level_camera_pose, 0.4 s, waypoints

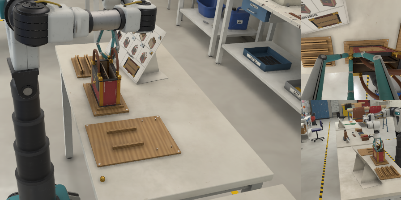R -137 749 1571, 0 100 0, -25 0 -97, 17, tips 0 -16 199, 13 8 199, -12 7 198. Base. Camera 909, 4 53 85, 100 -8 0
R466687643500600500475500403017t500500500i500500500m500500500 B500500500

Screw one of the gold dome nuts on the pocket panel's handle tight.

R466687643500600500549500413025t500496501i504502501m496503501
